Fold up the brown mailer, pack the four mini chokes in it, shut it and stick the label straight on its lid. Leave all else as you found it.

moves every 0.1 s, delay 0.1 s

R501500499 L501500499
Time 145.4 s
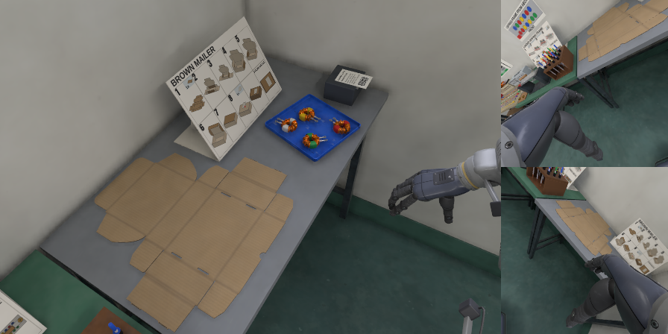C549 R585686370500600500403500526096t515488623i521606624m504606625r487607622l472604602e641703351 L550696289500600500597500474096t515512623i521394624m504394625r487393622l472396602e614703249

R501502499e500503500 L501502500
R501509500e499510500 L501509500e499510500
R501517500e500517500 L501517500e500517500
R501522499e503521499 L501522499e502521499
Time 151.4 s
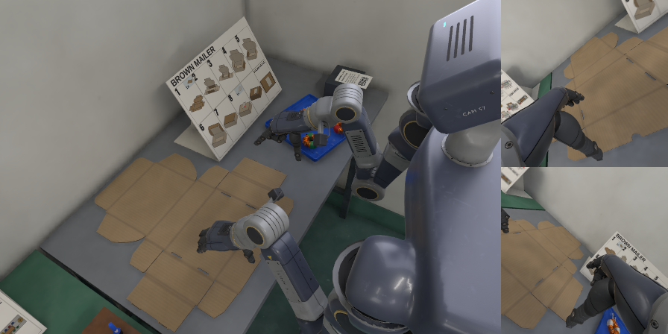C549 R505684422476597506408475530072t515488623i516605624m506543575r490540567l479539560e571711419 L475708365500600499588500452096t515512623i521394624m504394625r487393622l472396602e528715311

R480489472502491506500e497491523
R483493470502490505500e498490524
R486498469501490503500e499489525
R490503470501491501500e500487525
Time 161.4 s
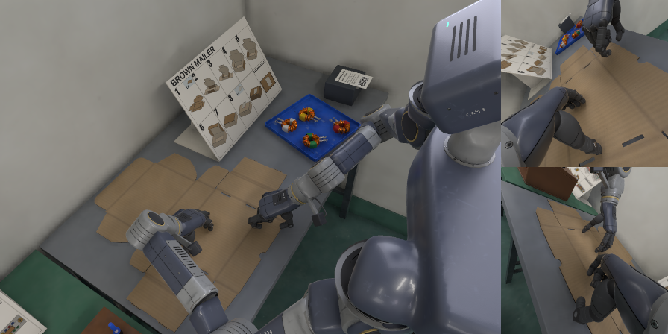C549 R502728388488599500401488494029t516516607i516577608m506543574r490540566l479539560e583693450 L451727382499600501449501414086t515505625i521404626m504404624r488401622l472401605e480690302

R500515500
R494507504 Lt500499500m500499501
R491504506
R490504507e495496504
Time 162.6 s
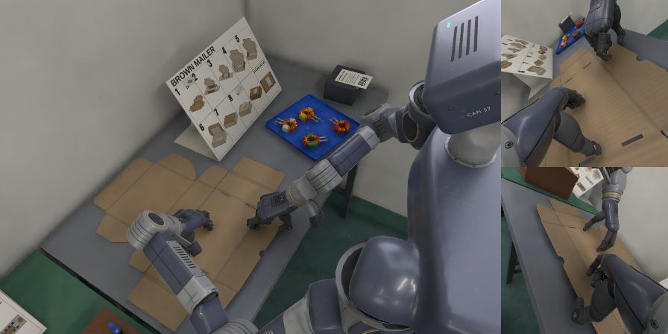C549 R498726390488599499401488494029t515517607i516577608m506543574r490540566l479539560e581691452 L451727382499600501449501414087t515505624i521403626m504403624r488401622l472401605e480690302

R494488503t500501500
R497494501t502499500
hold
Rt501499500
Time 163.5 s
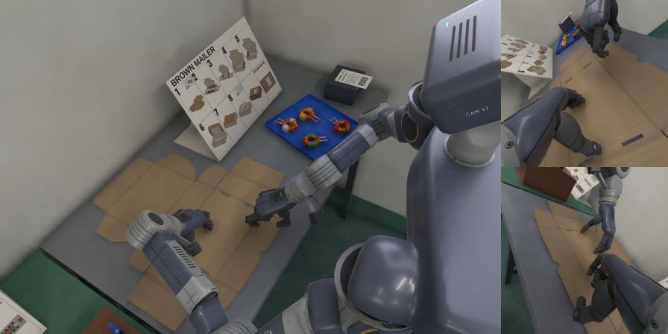C549 R501727388488599499401488493028t516517607i516577608m506543574r490540566l479539560e582692451 L451727382499600501449501414087t515505624i521403626m504403624r488401622l472401605e480690302

R504517497
R496511502
R492504505
R490504507
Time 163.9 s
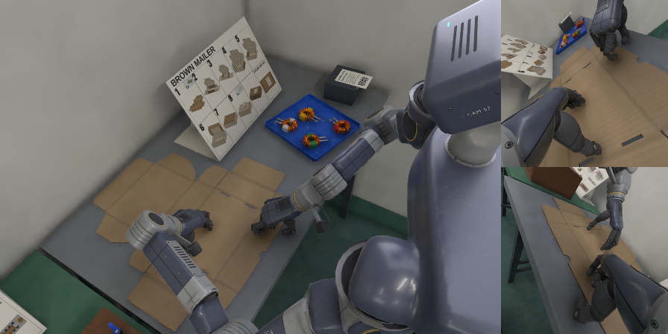C549 R501731388488599499401488493028t516517606i516577608m506543574r490540566l479539560e584693451 L451727382499600501449501414087t515505624i521403626m504403624r488401622l472401605e480690302

R490504507t500499500
R493504505
R495504504t499500500
R496500504
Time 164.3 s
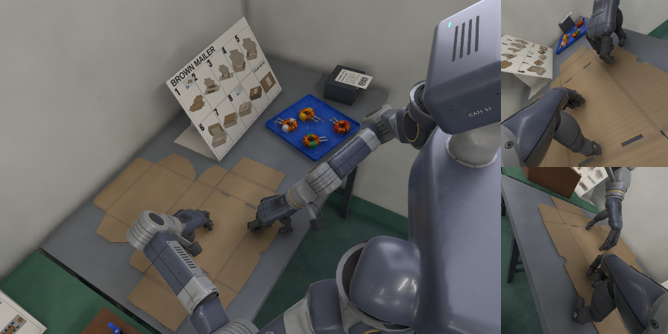C549 R499731389488599499401488493030t517515607i516577608m506543574r490540566l479539560e582692451 L451727382499600502449501414087t515505624i520403626m504403624r488401622l472401605e480690302

R496496504t498501500e497496504
R496490503t497502499
R496486503
R494484505t496504498
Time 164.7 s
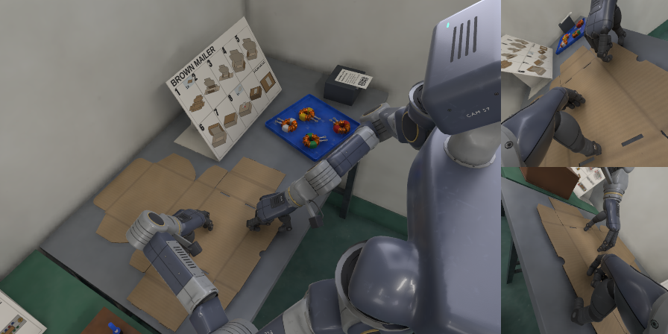C549 R499727389488599499401488493031t518514608i516577608m506543574r490540566l479539560e581691452 L451727382499600501449501414087t515505624i521403626m504403624r488401622l472401605e480690302

R493484506
R496490502t500501500
Rt501499500
hold
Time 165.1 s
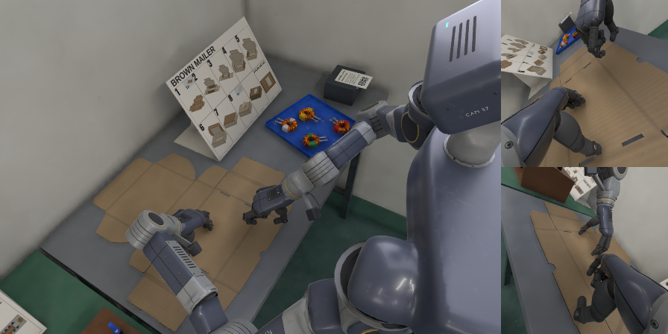C549 R497723391488599499401488493028t516517606i516577608m506543574r490540566l479539560e579690453 L451727382499600501449501414087t515505624i521403626m504403624r488401622l472401605e480690302

R499500500
Rt500499500
hold
R501501499
R509505493
R516509488
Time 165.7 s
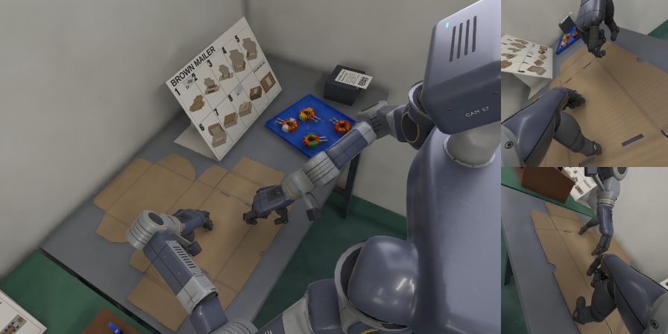C549 R499724390488599499401488493029t516516607i516577608m506543574r490540566l479539560e580691452 L451727382499600501449501414087t516505624i521403626m504403624r488401622l472401605e480690302

R513513490
R506515495
R501516500
R499514501
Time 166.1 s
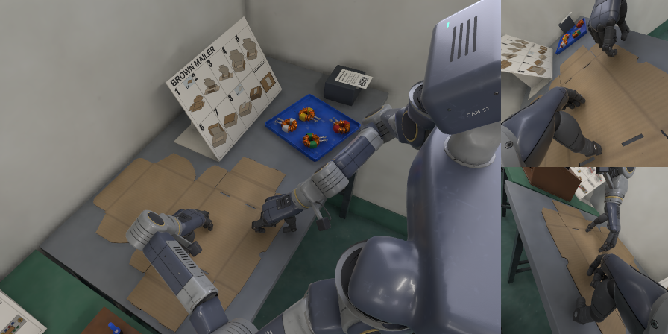C549 R502730387487599499401487493029t516516607i516577608m506543574r490540566l479539560e584692451 L451727382499600501449501414087t515505624i521403626m504403624r488401622l472401605e480690302

R499509501
hold
hold
hold
R496504503
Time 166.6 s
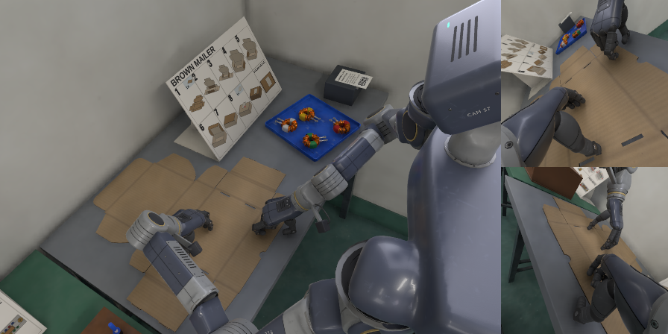C549 R503731388488599499401488493028t515517606i516577608m506543574r490540566l479539560e584693451 L451727382499600501449501414087t515505624i521403626m504403624r488401622l472401605e480690302

R492504506t501499501
R490504507
R490504506
R493504505
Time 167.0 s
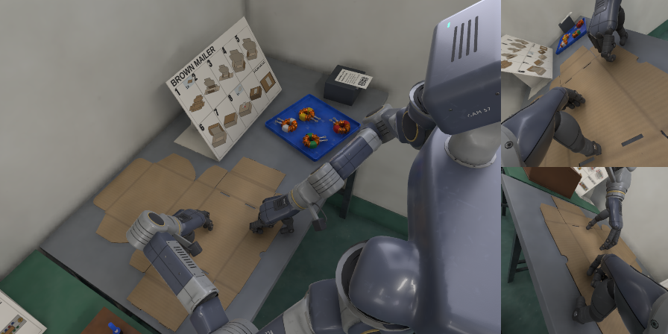C549 R500731389488599499401488493029t517516607i516577608m506543574r490540566l479539560e582692451 L451727382499600501449501414087t515505624i521403626m504403624r488401622l472401605e480690302

Rt499500500
R496505503
Rt497501500
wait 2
R496505504t496502499
R495504505
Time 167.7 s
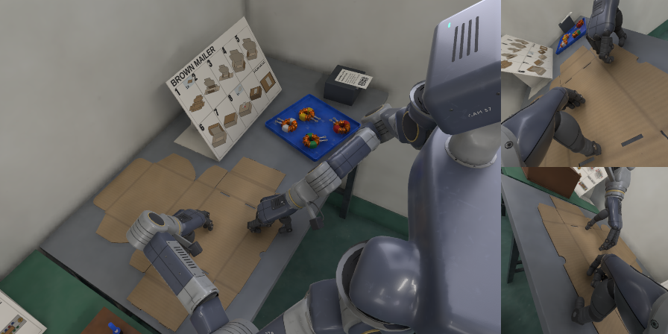C549 R499731389488599499401488493030t518515607i516577608m506543574r490540566l479539560e582692451 L451727382499600502449501414087t515505624i520403626m504403624r488401622l472401605e480690302

R494504505
hold
Rt495503499
Rt495504499
hold
Rt494504499
Rt494505498
R495502506
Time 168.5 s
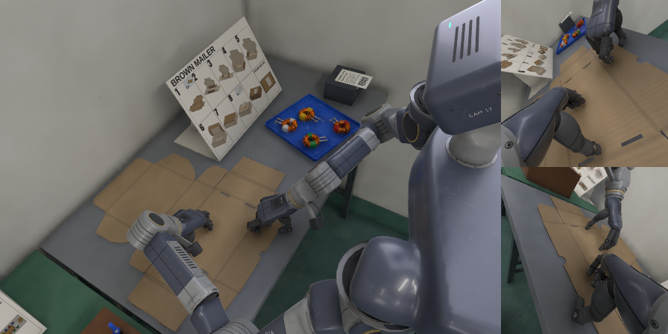C549 R499731389488599499401488493031t517515607i516577608m506543574r490540566l479539560e582692451 L451727382499600502450501414087t515505624i520403626m504403624r488401622l472401605e480690302

R495500506t494505498
R495497505
R496495503
R496496503
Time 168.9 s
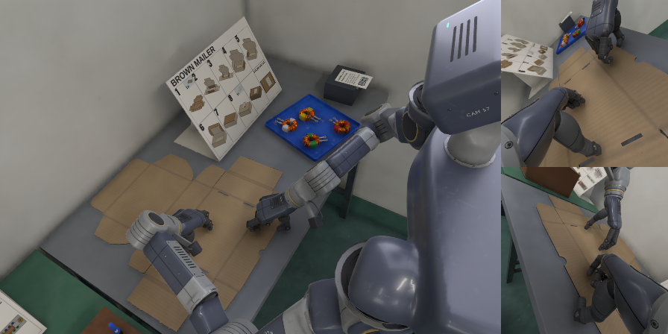C549 R499730390488599499401488493029t514517607i516577608m506543574r490540566l479539560e582692452 L451727382499600502450501414088t515506624i520402625m503403624r488401622l472401605e480690302

Rt498503498
hold
hold
R496494504501498500500t498503498e495492507
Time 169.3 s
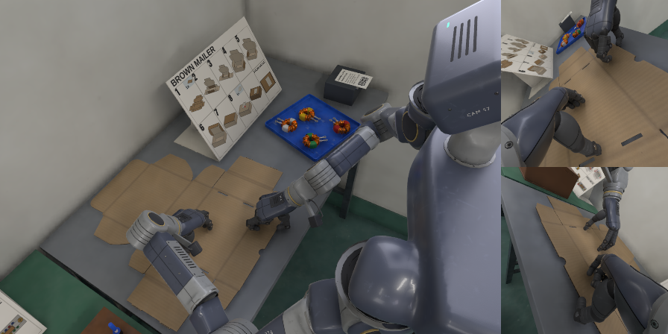C549 R499730390488599499401488493029t515517607i516577608m506543574r490540566l479539560e582691452 L451727382499600502450501414088t515506624i520402625m503403624r488401622l472401605e480690302

R495487506t499503498
R491482508500498500500
R488479509
R484478510
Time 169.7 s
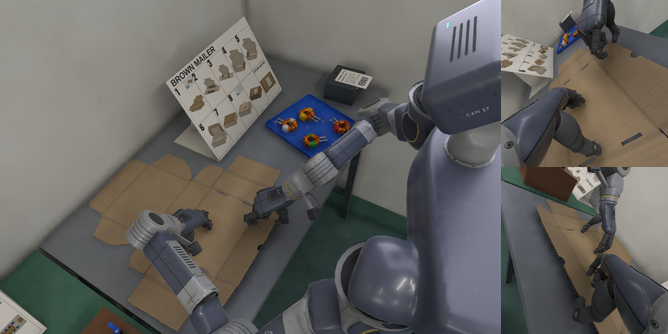C549 R496723393488599499401488491029t516516607i516577608m506543574r490540566l479539560e579687455 L451727383499600502450501413089t515506624i520402625m503402624r488401622l472401605e480690302

R480480511
R477484514
R474489515
R471496517t497503498e486488505
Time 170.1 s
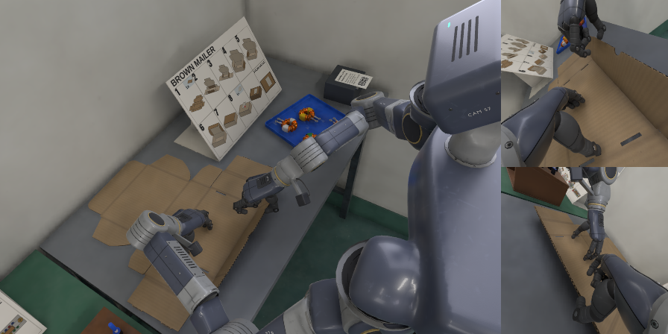C549 R489715397488599499401488490028t516518606i516577608m506543574r490540566l479539560e572683457 L451727382499600502450501413089t514506624i520402625m502402624r488401622l472401605e480690302

R470504519e489490504
R471510520t498500499e492495502
R473514519e492498500
R478514515t499499500
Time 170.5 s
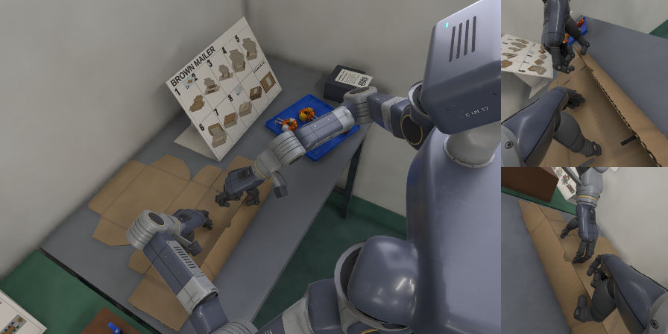C549 R476719404489599499401488490026t515519606i516577608m506543574r490540566l479539560e567680458 L450727383499600502450501414089t515506624i520402625m503402624r488401622l472401605e480690302

R484513511t499498500
R491508507t499498500
R497503503
R508496496
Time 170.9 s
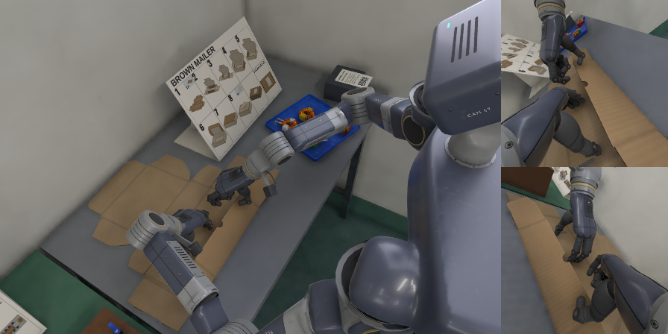C549 R473721406488599499401488490028t516517606i516577608m506543574r490540566l479539560e566680458 L451727382499600502450501413089t514506624i520402625m502402624r488401622l472401605e480690302

R520489488t498499500
R528489482e513504500
R530492481t500498500e514504500
R529485490500498502500e521500504
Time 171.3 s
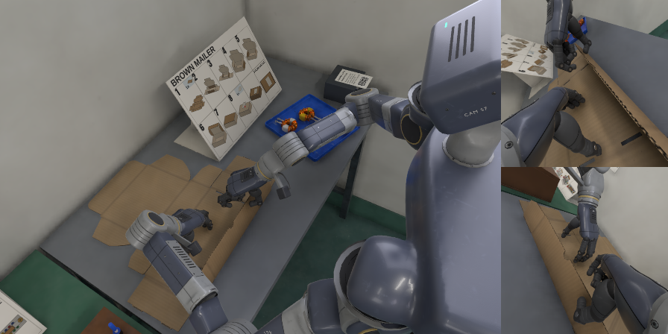C549 R484717400488599499401488490029t515516607i516577608m506543574r490540566l479539560e572682458 L450727383499600502450501414089t515506624i521402625m503402624r488401622l472401605e480690302

R529476503500496504500e531493509
R535478513500495505500t501500500e549488510
R542487517499494505500e567484506
R546493519499494505500e577477500
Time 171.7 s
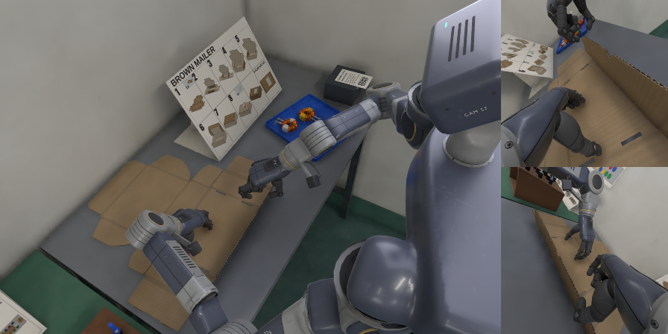C549 R499709405480598497403480484029t515516607i516577608m506543574r490540566l479539560e593677462 L450727383499600502450501414089t515506624i521402625m503402624r488401622l472401605e480690302

R547497519499493504500e579466494
R547499519499493503500e576448490
R543499519499494503500e563434487
R526500512499496502500e535451491
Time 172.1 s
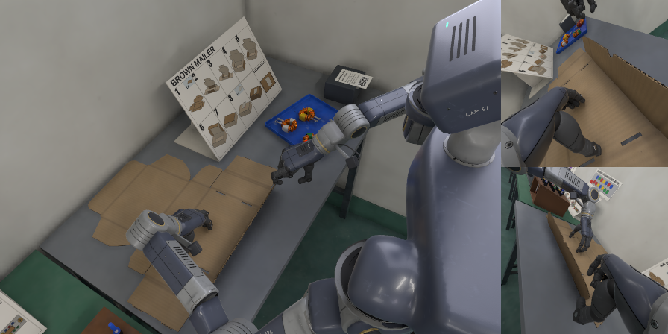C549 R519707415474596494407473475029t516516607i516577608m506543574r490540566l479539560e626656459 L450727383499600502450501414089t515506624i521402625m503402624r488401622l472401605e480690302

R508500504e510481497
R499501500500500500500e500496501
Re500498502
hold
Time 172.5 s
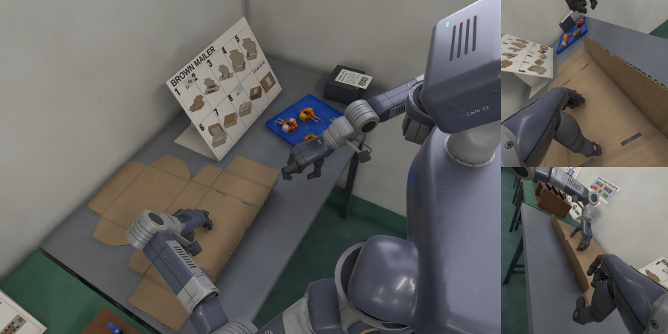C549 R521707416473596493408472474029t516516607i516577608m506543574r490540566l479539560e628651458 L450727383499600502450501414089t515506624i521402625m503402624r488401622l472401605e480690302

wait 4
R500500499
hold
hold
R499500499
hold
R498506501t499494508i499509511
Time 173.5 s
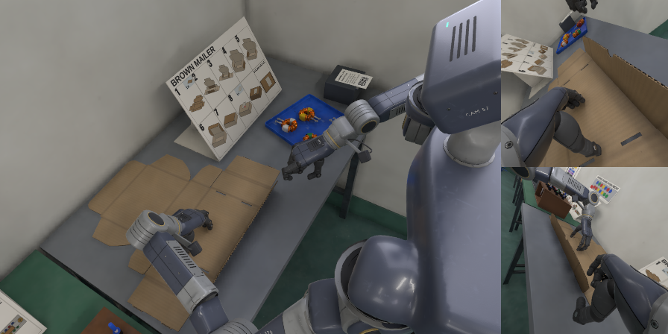C549 R521707416473596493407472474029t516516607i516577608m506543574r490540566l479539560e628651458 L450727383499600502450501414089t515506624i521402625m503402624r488401622l472401605e480690302

R497517503500499500500t500490515i499515518
R497524504500498500500t496487516
R497525505500498500500t501492509
R494521507t501496503
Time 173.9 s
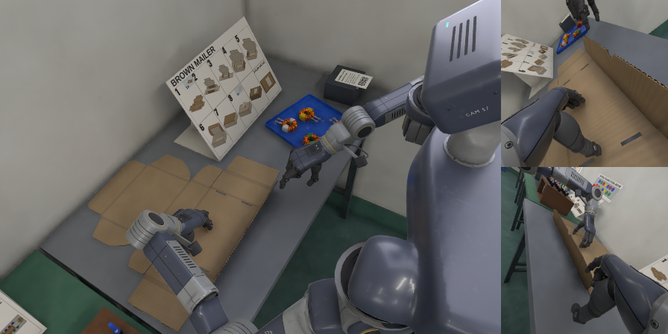C549 R520716418473596492408472472050t514503624i515593625m506543574r490540566l479539560e626654459 L450727383499600502450501414089t515506624i521402625m503402624r488401622l472401605e480690302

R489515508t503499501
R483506508500502498500t500499501
R478496508501507496500t499499500
R474491505502511494500
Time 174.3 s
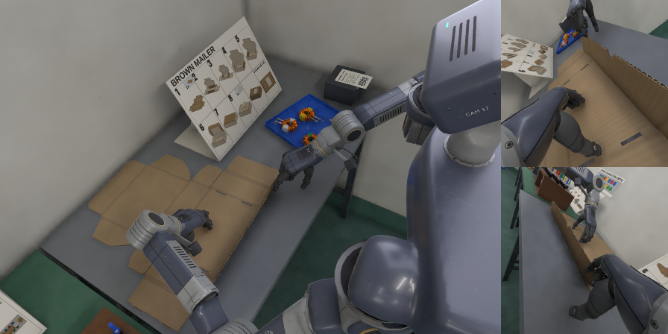C549 R513720421476597494406475476050t515502625i515591626m506543574r490540566l479539560e620661461 L450727383499600502450501414089t515506624i521402625m503402624r488401622l472401605e480690302

R472488498501514494500
R471489491501514494500
R471492485501514494500
R473495479501514494500i500503499
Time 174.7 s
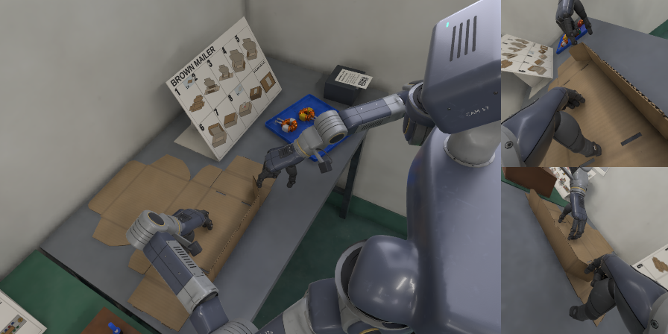C549 R502716418485599499401485496049t515502624i515589626m506543574r490540566l479539560e602680459 L450727383499600502450501414089t515506624i521402625m503402624r488401622l472401605e480690302

R478496473500513494500i500504499
R483498469500513494500
R488500467500512494500e445512489
R494501474500509496500e460506490
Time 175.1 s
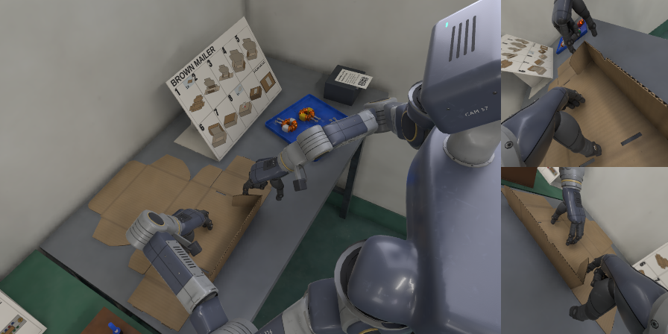C549 R495715405494600501401494516051t515502624i515593625m506543574r490540566l479539560e577688454 L450727383499600502450501414089t515506624i521402625m503402624r488401622l472401605e480690302

R498500487500504498500
hold
R499500500500500500500
hold
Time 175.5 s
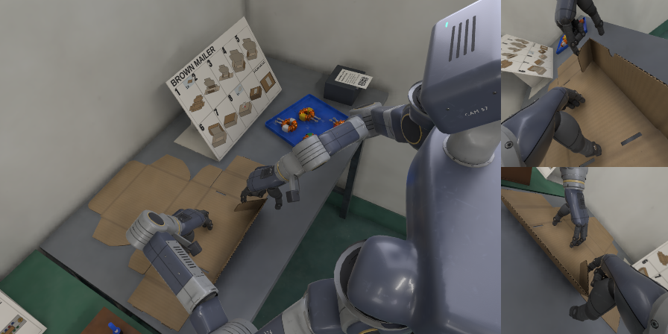C549 R495715402496600501402496520051t515502624i515593625m506543574r490540566l479539560e573689452 L450727383499600502450501414089t515506624i521402625m503402624r488401622l472401605e480690302

hold
Ri501499500
R498501499t500504497i500493494
R496503498500501500500t500507493i500492493
R493504498500503500500t500506493i500494493
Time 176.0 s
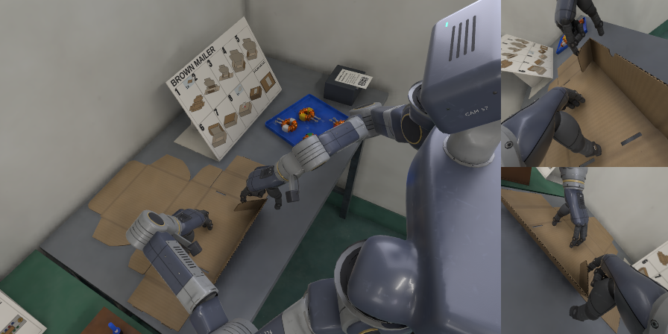C549 R494715402496600501402496520046t515504623i515588622m506543574r490540566l479539560e572689452 L450727383499600502450501414089t515506624i521402625m503402624r488401622l472401605e480690302

R493505498t500503494i500495492
R493505497500502499500t500505491i500496493
R494505497500503499500t500505491i501496492
R494505497500503500500t500505492i501496494
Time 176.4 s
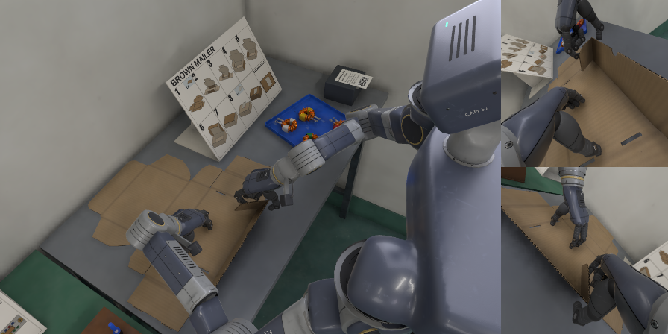C549 R491717401497600501403497524036t515512613i515581612m506543574r490540566l479539560e569690450 L450727383499600502450501414089t515506624i521402625m503402624r488401622l472401605e480690302

R493505497500502500500t501504495i501495496
R493505497500502500500t500499502i501495499
R494505497500503500500i501495500
R495504498t499497503i500495500
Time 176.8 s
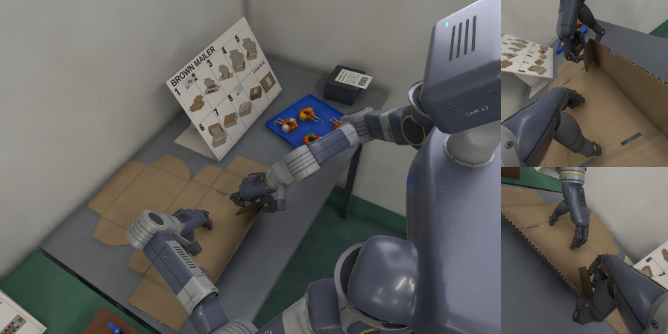C549 R489719400497600501404497528030t516514609i516575607m506543574r490540566l479539560e566691448 L450727383499600502450501414089t515506624i521402625m503402624r488401622l472401605e480690302

Ri501495500
Ri501495500
Rt500503499i500498499
Rt501508499i501496498m500500498r500501498l500500498
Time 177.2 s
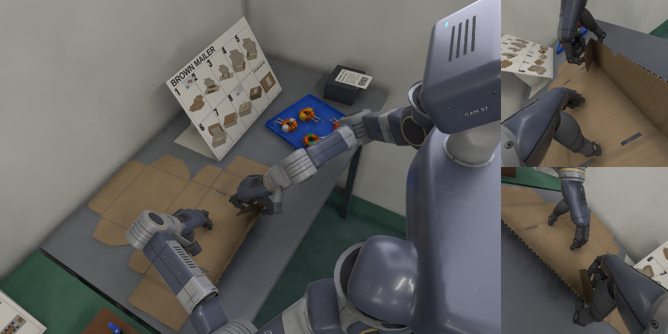C549 R488720400497600501404497529029t515512610i517570608m506543574r490540566l479539560e566692448 L450727383499600502450501414089t515506624i521402625m503402624r488401622l472401605e480690302

Rt501513498i501493497m500500497r500500497
Rt501512498i501492497m500500497l501500497
Rt500503499i500497499m500500499r500500499l501500500
R499499499t499494501i499504502m500500502r500500502l500500501
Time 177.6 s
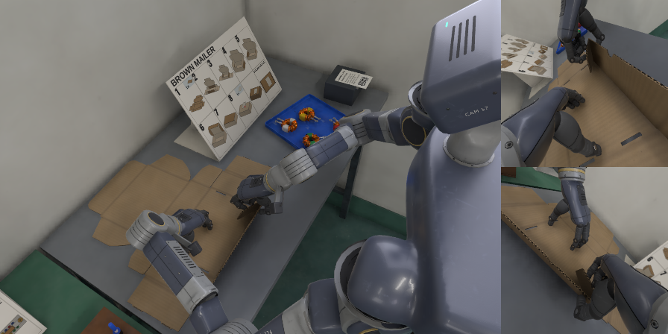C549 R488720400497600501404497529016t515523609i518564605m506543571r490540563l479539557e566692448 L450727383499600502450501414089t515506624i521402625m503402624r488401622l472401605e480690302

Rt499491503i499507502r500500502
R500499500t499493503i499506501
R500494501t500496503l500500501
R500482504500498501500t501499499
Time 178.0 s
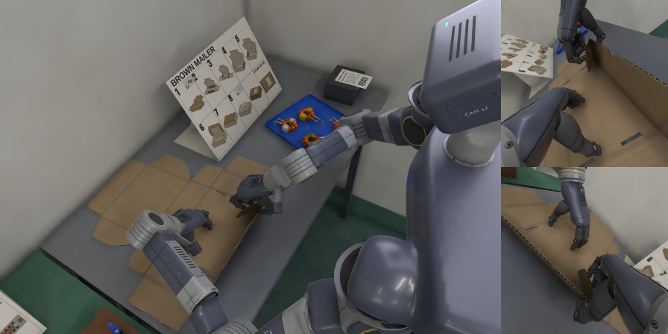C549 R488719400497600501404497529027t514514612i517570607m506543573r490540565l478539558e565691448 L450727383499600502450501414089t515506624i521402625m503402624r488401622l472401605e480690302

R500474508501495502500t500501498i500501500e500488511
R500473513501492503500t499502497e506485515
R498476517501488503500t500502498i500502500
R495481521501484503500t501502497i499506501m500500501
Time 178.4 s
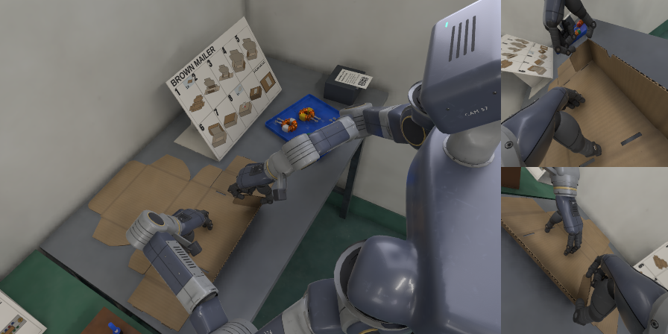C549 R488709404493600502402493519028t514515610i517571607m506543573r490540565l478539559e568686454 L450727383499600502450501414089t515506624i521402625m503402624r488401622l472401605e480690302

R491487522500482503500t501502497r500500501
R489494523500482502500t501501498
R487499523500482501500
R485501523499482500500
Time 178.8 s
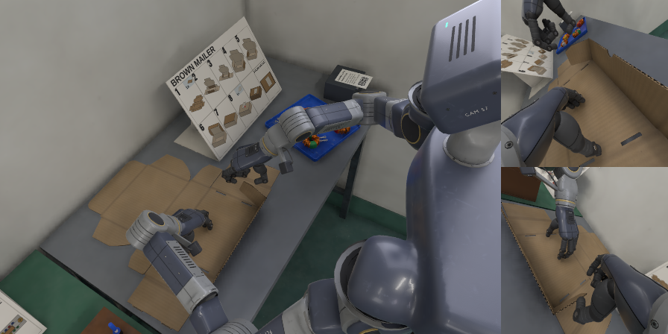C549 R483704414490599500401490492029t516517607i516577608m506543574r490540566l478539559e575680460 L450727383499600502450501414089t515506624i521402625m503402624r488401622l472401605e480690302

R485502522499482500500
R486502521500481501500
R486503521500481501500
R485503522500482501500
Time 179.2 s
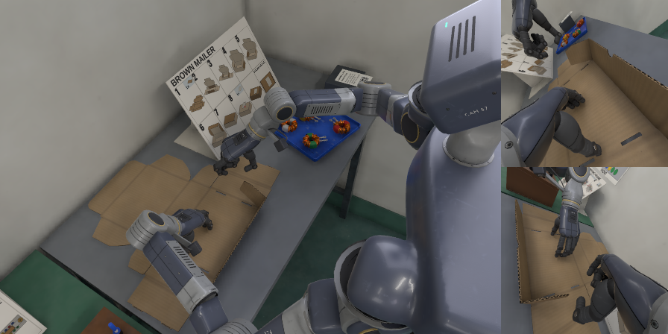C549 R476705424490599496407489465029t516517607i516577608m506543574r490540566l478539559e575676462 L450727383499600502450501414089t515506624i521402625m503402624r488401622l472401605e480690302

R485504522500482501500
R484505522500481500500
R483509523500481500500e475492498
R482515525500482501500e471492496
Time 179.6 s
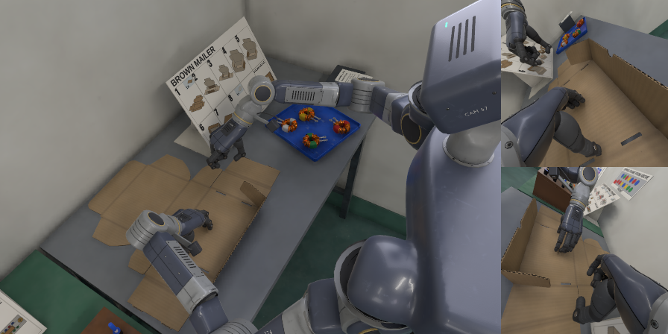C549 R469707434491599493421489440029t516517607i516577608m506543574r490540566l478539559e566673461 L450727383499600502450501414089t515506624i521402625m503402624r488401622l472401605e480690302

R481521526500483501500
R482528525501485500500
R484531524501488500500
R490521515501493501500
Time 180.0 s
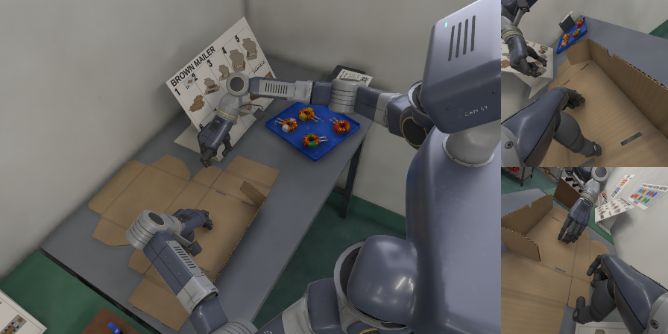C549 R461717444493599490438488423029t516517607i516577608m506543574r490540566l478539559e551670456 L450727383499600502450501414089t515506624i521402625m503402624r488401622l472401605e480690302

R497508505
hold
hold
hold
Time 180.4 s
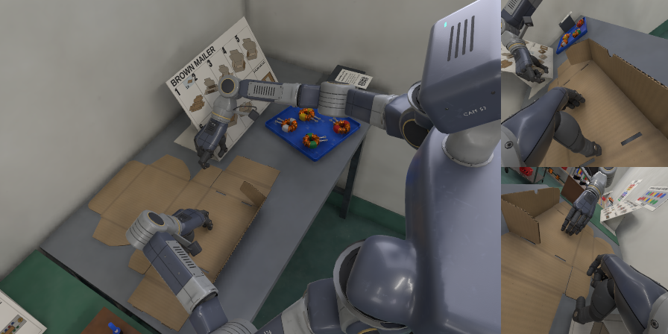C549 R459720447492599490441488420029t516517607i516577608m506543574r490540566l478539559e549670455 L450727383499600502450501414089t515506624i521402625m503402624r488401622l472401605e480690302

hold
R500515499
R499528498
R498528496
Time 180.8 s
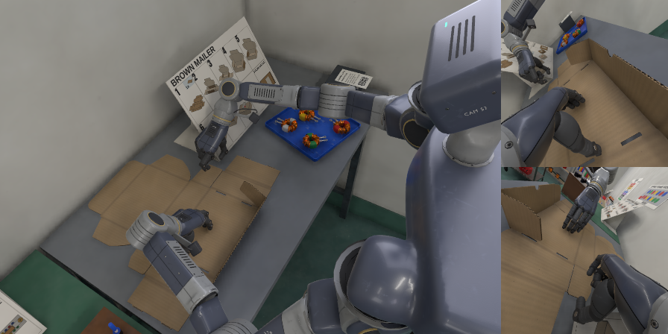C549 R459727447492599491441488420029t516517607i516577608m506543574r490540566l478539559e548672453 L450727383499600502450501414089t515506624i521402625m503402624r488401622l472401605e480690302

R497520495
R496510494
R496504492500500499500
R494503489
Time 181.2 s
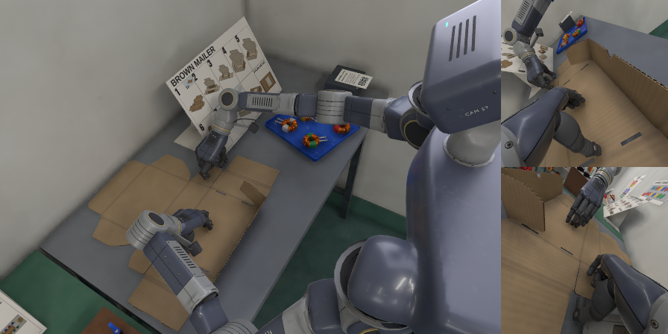C549 R458731445493599491441488420029t516517607i516577608m506543574r490540566l478539559e546674451 L450727383499600502450501414089t515506624i521402625m503402624r488401622l472401605e480690302

R494503489
hold
hold
R497503493t500503499e500500499 L501515497498501499500
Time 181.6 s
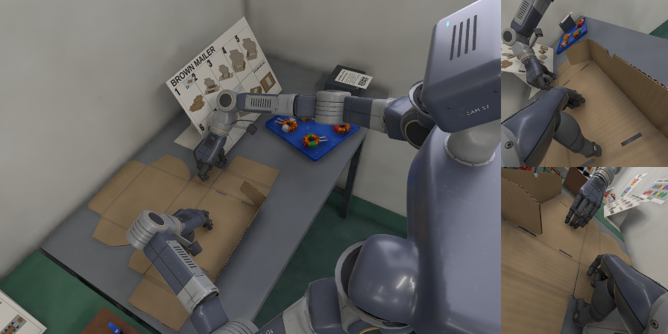C549 R457731444493599491440489421031t515514608i516577608m506543574r490540566l478539559e546674450 L451727383499600502450501414089t515507624i521402625m503403624r488401622l472401605e480690302

R497502493t500504498e500499500
hold
R497501494t501505498
R497498494
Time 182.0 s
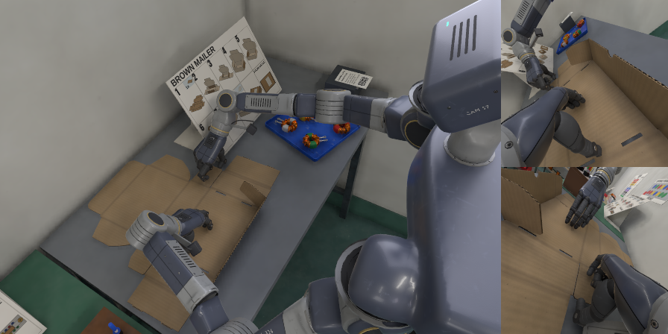C549 R457731444493599491440489421031t515515607i516577608m506543574r490540566l478539559e546673451 L450727383499600502450501414089t515507624i521403626m503403624r488401622l472401605e480690302

R497494494t501505498 L502515496
R496489492
R495484491
R494481488
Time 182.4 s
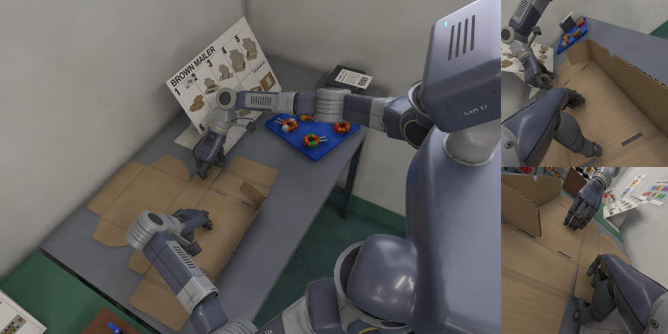C549 R457727443493599491440489420030t515515608i516577608m506543574r490540566l478539559e546672452 L450727382499600502450501414089t515507624i521403626m503403624r488401622l472401605e480690301

R493482487t502505497
R494489488
R495496490
hold
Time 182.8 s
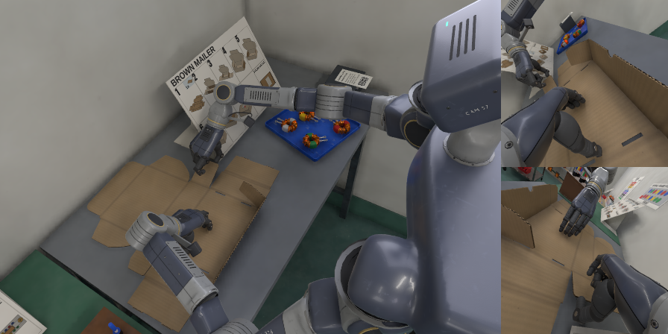C549 R456722442493599491440489421028t516517606i516577608m506543574r490540566l478539559e546670453 L450727382499600502450501413089t515508624i521403626m503404624r488401622l472401605e480690301

hold
R497503492
hold
R496501490t500502499
R491494483
R486486475
